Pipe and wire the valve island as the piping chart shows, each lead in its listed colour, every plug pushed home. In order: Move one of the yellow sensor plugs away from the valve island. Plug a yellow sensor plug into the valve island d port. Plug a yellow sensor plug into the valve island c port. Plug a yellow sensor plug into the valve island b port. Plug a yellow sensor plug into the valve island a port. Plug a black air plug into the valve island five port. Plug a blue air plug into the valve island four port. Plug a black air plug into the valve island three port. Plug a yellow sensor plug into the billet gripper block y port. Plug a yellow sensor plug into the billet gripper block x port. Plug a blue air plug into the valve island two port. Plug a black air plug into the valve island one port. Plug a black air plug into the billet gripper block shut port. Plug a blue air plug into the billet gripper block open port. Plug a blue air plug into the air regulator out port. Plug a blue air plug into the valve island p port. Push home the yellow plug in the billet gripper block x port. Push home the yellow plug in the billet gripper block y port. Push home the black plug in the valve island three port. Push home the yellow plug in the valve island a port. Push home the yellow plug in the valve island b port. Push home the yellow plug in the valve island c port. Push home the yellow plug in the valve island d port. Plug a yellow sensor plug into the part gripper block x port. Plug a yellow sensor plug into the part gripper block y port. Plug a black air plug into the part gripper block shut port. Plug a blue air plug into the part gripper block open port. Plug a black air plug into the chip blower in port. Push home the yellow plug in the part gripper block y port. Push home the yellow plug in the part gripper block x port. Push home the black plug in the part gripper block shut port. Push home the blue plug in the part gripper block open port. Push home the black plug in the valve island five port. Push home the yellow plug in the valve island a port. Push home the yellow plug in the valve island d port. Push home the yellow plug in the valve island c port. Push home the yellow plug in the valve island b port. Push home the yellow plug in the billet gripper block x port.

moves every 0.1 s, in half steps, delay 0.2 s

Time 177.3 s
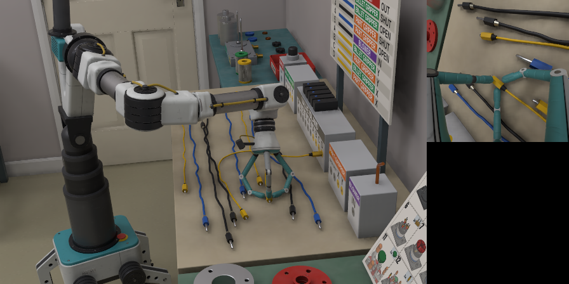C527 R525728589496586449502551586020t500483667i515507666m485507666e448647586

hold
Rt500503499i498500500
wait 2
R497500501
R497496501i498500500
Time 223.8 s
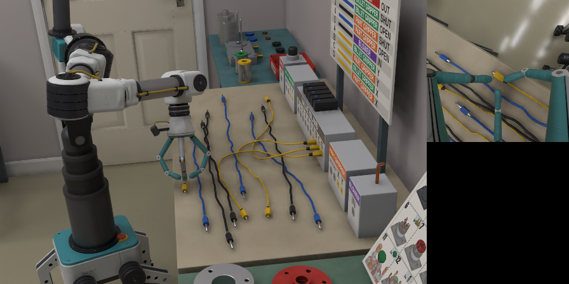C527 R467723610498595469495531595026t500481667i517510667m483510667e404631575

R486516503493502500500t500500501i501500501m500500501
R487510506484502499500t500497502
R490504508474504499500i506503503m495503503
R496502509468504498500
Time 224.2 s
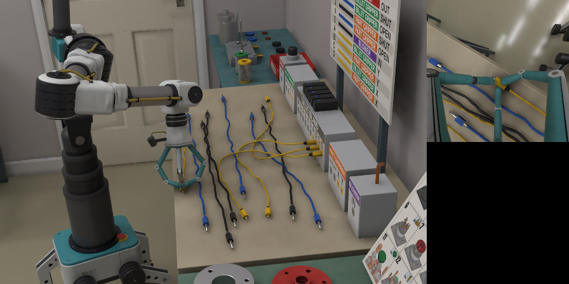C527 R465728608498596472495528596014t500486665i511506664m488506664e400630575

R498502511469504499500i500501500
R500504507474504499500
R499506504483502501500m500502501
R499508502490502501500
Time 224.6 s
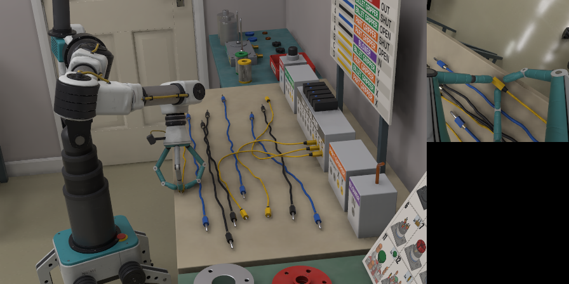C527 R464729608498590457497543590025t500481668i517509667m483508667e413633575

hold
R498508499i499503502m500505502
Ri499504502
Ri499505502m501506502
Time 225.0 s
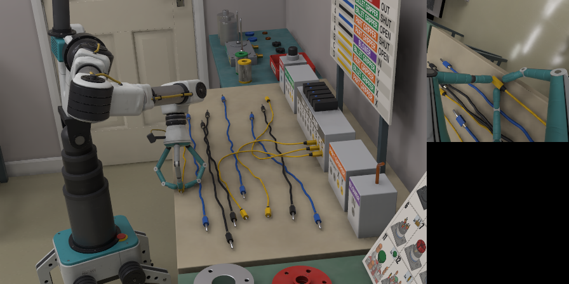C527 R464728608498587451499549587023t500481668i517507666m483506666e419634576

hold
Rt500503500i497503502m503503502
Rt500502499i497502501m503502500
Rt500508496i491498497m509498496
Rt500505497i494499498m506500497
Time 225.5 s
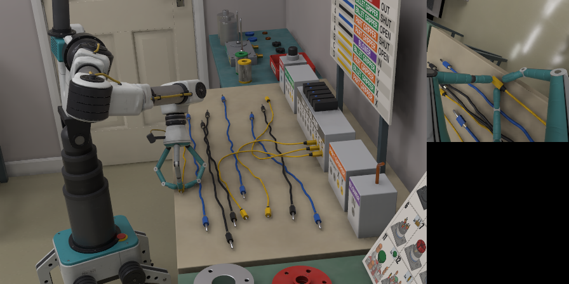C527 R464728608498587451499549587023t500482668i517507666m483507667e418634576

Rm505500499
hold
Ri499500500
hold
hold
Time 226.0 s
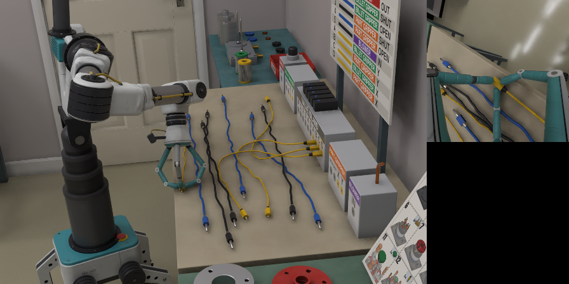C527 R464729609499587451499549587016t500484666i511506665m486505665e419634576

R497504498
R497500498
R497494498
R496488499
R496482499t500502500i497499499m506499499
R497476501t500503499i496498498m506498498
R497468501t500503499i494497498m507498498
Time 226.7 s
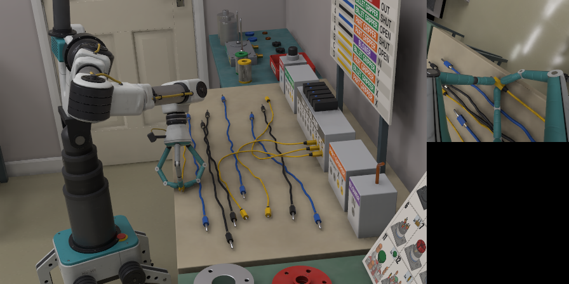C527 R464728608498587451499549587014t500487665i512506666m487506666e419634576

R497464501t500503499i493497497m507498497
R496468502m508497496
R499476502t500502499i491497496
R499484502t500502499i491497495m509497495
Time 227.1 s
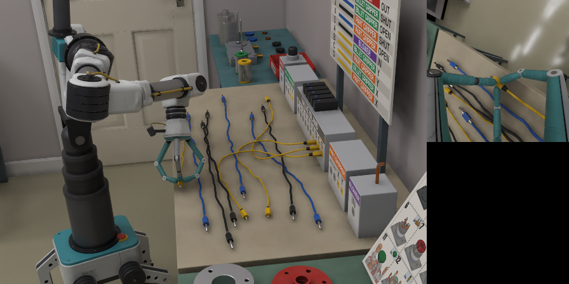C527 R464723608497587451498549587011t500490664i512505666m488505666e417634576

Rt500503499i490497495m510497495
Rt500503499i489497494m511497494
Rt500502499
Rt500500501i491498495m510498495
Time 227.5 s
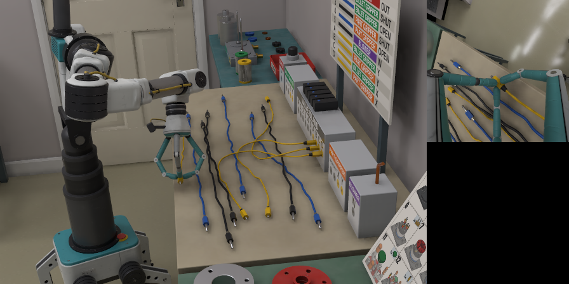C527 R464720608497587450498550587010t500492663i512505666m488504666e416633576

Rt500498502i492499496m509499496
Rm508499496
Rt500497502i493500497m507500497
R501494503498496499500
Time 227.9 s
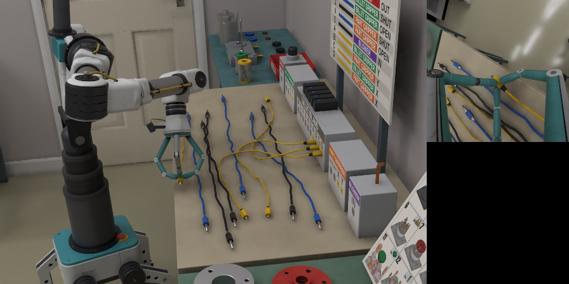C527 R464720608497587450498550587010t500492664i512505666m488504666e416633576

R506490506498492499500
R515480510497486498500t500501500e503508499
R525468517496480499500t500501499m508500496
R534458521494472498500
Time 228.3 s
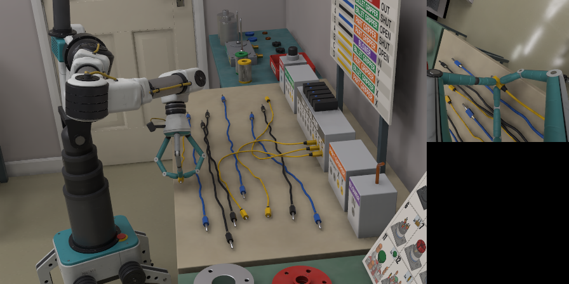C527 R465719608499586450496550586011t500490665i512505666m488505666e417633576

R542450523492464497500
R547446524492460497500i492499496m508499496
R548444525491460496500t500501500i491498496
R550444526491460499500m509498496
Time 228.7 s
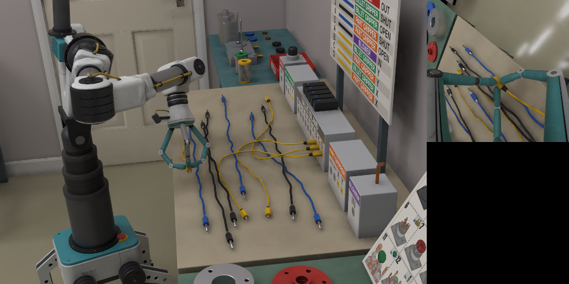C527 R472712612509585447482553583011t500490664i512505666m488505666e419635576

R550446529492460497500
R551448532492460497500m508499496
R552454534492458497500i492499496
R554462541494458498500
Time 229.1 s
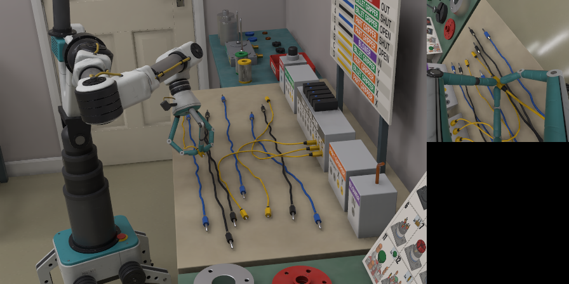C527 R483703616522582447463557573011t500491664i512505666m488505667e423636577

R556470545498458499500t500499500
R557476548499460497500m507500496
R559478549501458498500
R559478552500458500500t500501500m508499496
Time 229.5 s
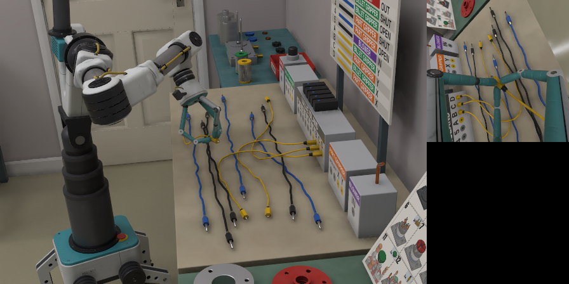C527 R494697624536580452447559560011t500491664i512505666m488505666e427637578

R559480552500458500500t500502499i490498495m510498495
R560480550498458499500t500503499
R560480550499458497500t500502499e508506503
R561482548498460499500t500501500e510510499
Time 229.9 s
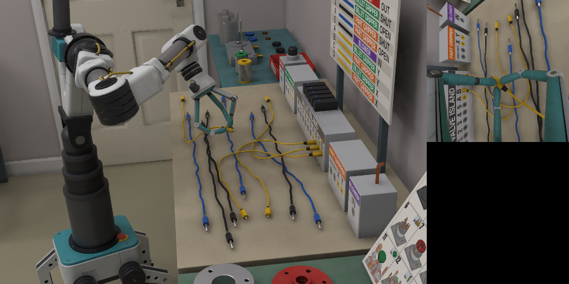C527 R506694633546581463433559545011t500491664i512505666m488505666e431638579

R563490547496460499500t500499500i491499495
R565502543490464501500t500499501m509499496
R565516539484466499500i491499496
R567528533478470497500
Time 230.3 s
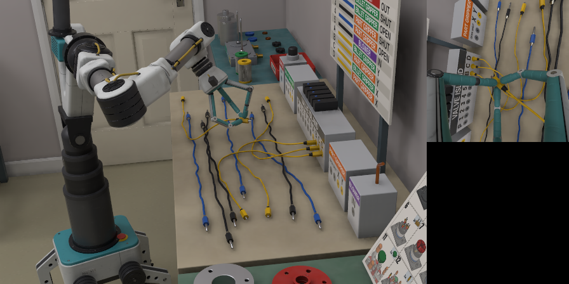C527 R518691643554580473424560527010t500492663i512505666m488505666e436640580

R568538528473472497500i491499495
R569546527469474496500
R569548527467474495500
R569550527467474495500
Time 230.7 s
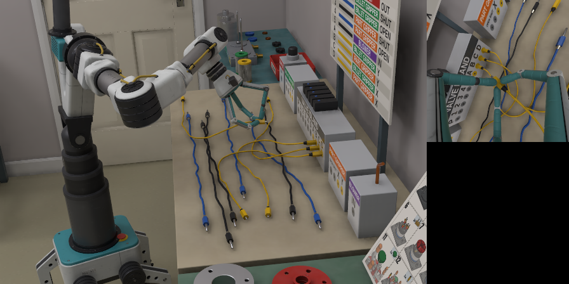C527 R531696649559576473422562504011t500491664i512506666m488506666e445643584

R567546526468474493500i491499496
R565548525468474493500
R564546523471476493500
R560544521474478492500
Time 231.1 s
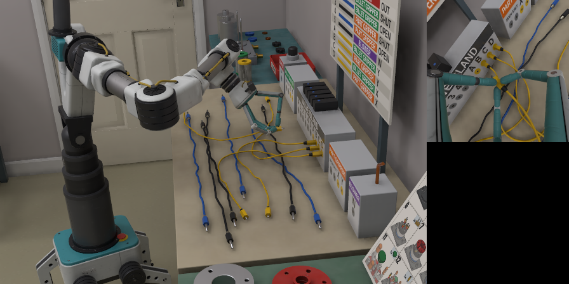C527 R544705653565569468425563480011t500491664i512506666m488505666e455648591

R560540518480484494500
R553534514487488494500
R547526510
R534518506497496498500
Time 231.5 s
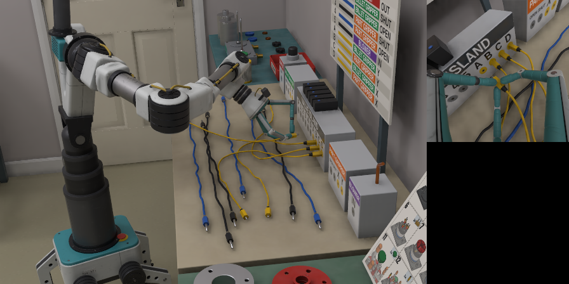C527 R555713656572561467430561462011t500491664i512506666m488505666e462653596

R521510504
R512504503i492499496
hold
hold
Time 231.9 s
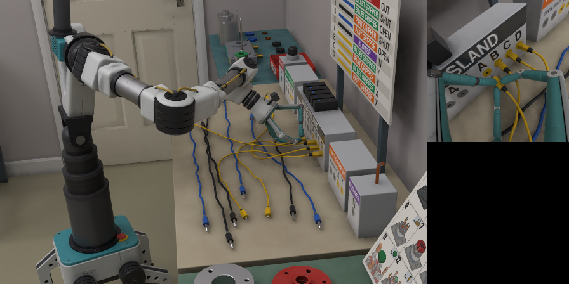C527 R562716657573560467432561459011t500491664i512506666m488505666e465656599

R497496501
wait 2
Re501490498
Re503482499
Rt500501499i493497497m507497496e504474501
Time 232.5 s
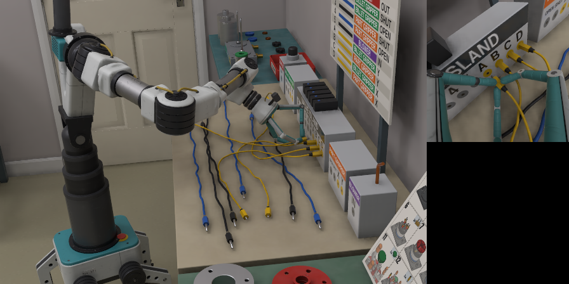C527 R562716657573560467432561459011t500491664i512506666m488505666e465656599

Rt500503499i491496496m509496496e506470502
Re506468502
Re508466506
Rt500501500i493498497m508498496e507468504
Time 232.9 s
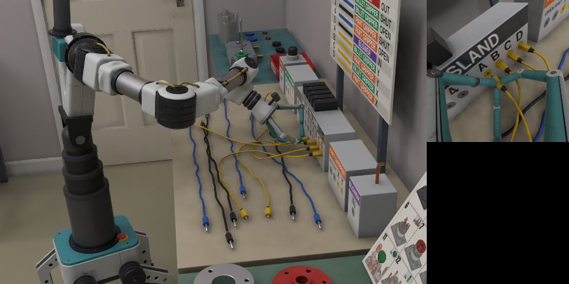C527 R562716657573560467432561459010t500492664i512505666m487504667e466652599

Rt500499501i494498498m507499497e507466504
Ri495499498e505470503
Rt500498501m505500498e505468503
Rt500498501i496500498e507466507
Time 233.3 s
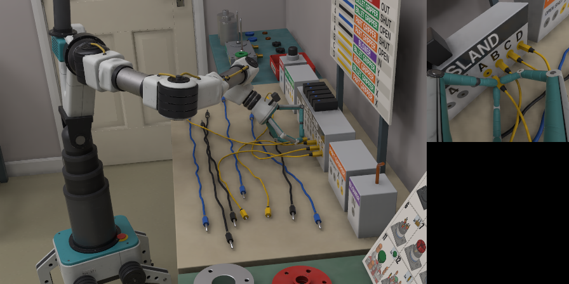C527 R562716657573560467432561459009t500492664i512505667m488504667e468647600

Rm504501499e509462511
Rt500499501e509458511
Rt500497503i499501501m502502501e510456514
Rt500498502e511456517
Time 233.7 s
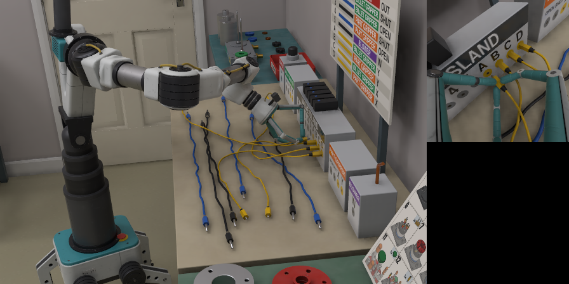C527 R562716657573560467432561459011t500490665i512505667m488504667e469641602

Ri498501500e512454518
R496498502m503501499
Ri497500499
R497498501m504501498
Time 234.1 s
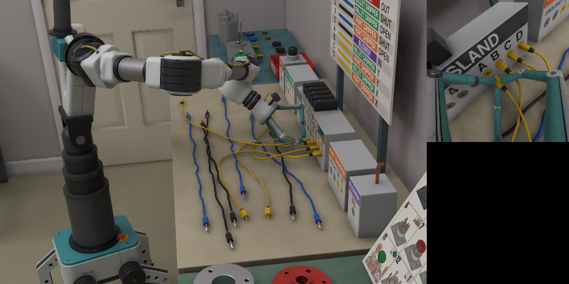C527 R562716657573560467432561459014t500488667i512507668m488506669e471633605

Re510446528
Ri496499499
Rm505500498
R496496499i495499498m505499498
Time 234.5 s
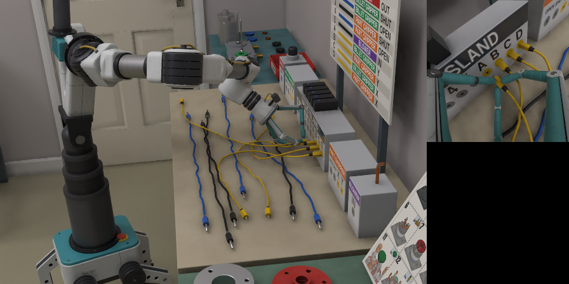C527 R562717657573560468432561459014t500488667i512507668m488507668e472629607

hold
Rm505499497
Ri495498497
Ri494498497m506499497
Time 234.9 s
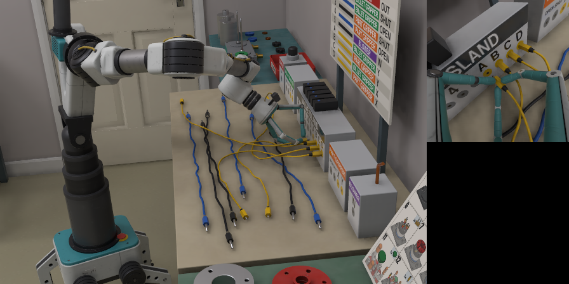C527 R562716657573560467432561459014t500488667i512507669m488507668e473624609

hold
hold
Rm506499497
Ri493498497
Rm507499497
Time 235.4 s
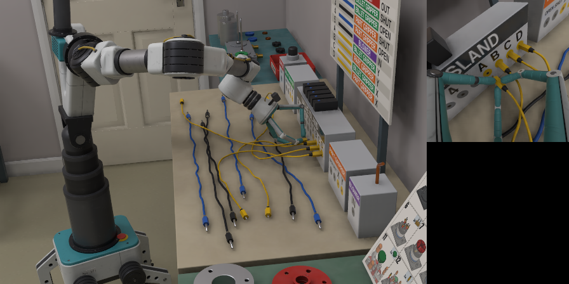C527 R562716657573560467432561459013t500488667i512506668m488507668e473624609

hold
Ri492499496m507499497
hold
hold
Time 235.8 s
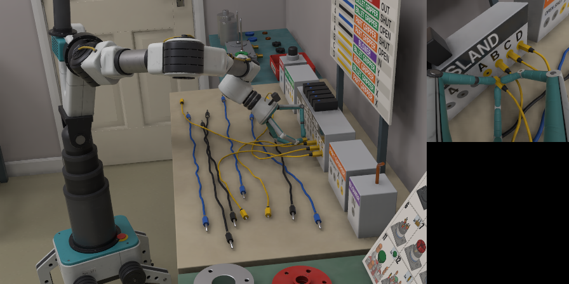C527 R562716657573560467432561459013t500488667i512506668m488506668e473624609

Rm508499497
Ri495499498m504500498
R498494503t500503498i495498497m505498497
R499494504501500503500t500506497i492496496m508496496e497510493
R501492506t500508495i488494493m511494494e499514494
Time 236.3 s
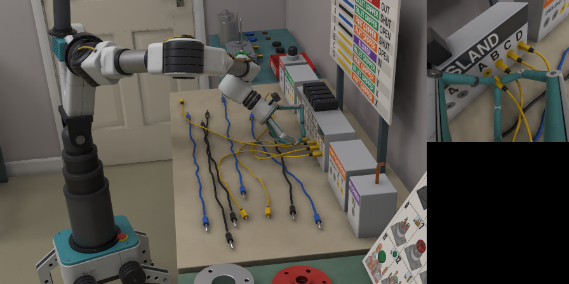C527 R562716657573560467432561459013t500488667i512506668m488506668e473624609

R501492506501502503500e501516496
R502494504t500501500i491497496m509498496e501516496
Rt500499502i492498496m509499496e501516496
R500496500t500498502
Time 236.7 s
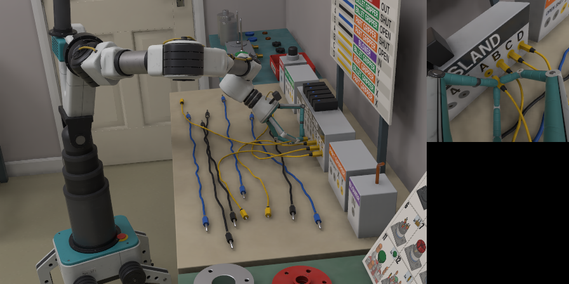C527 R562716658572561467431560460008t500494663i512504668m488504667e473625609

Ri493499496m508500496
Rt500498501m507500496
hold
Ri493500497
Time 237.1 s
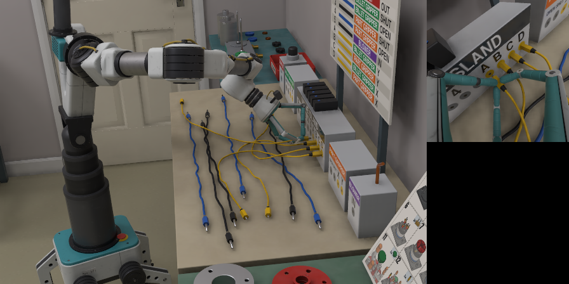C527 R563716658572561467430560460009t500492665i512504668m488504668e473626608

Rt500501500i492499496m509499496
Rt500503499i492497496m509498496
hold
R499496502496498502500e501510498
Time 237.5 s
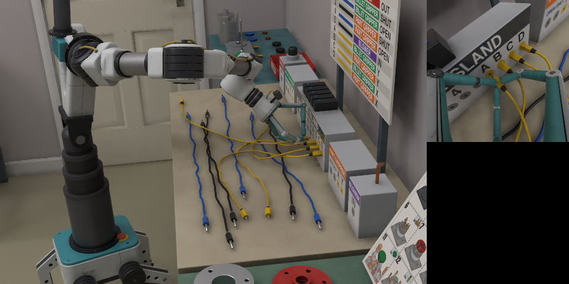C527 R563716658572561467431560460010t500491666i512505667m487504667e473627608

R502496501493494503500t500503498i490497495m510497495e501510498
R506498502492494504500t500505496i486494492m514495492e501516496
R508498503493494503500t500505496m515494491
R508496503t500505498i485494491e504516498
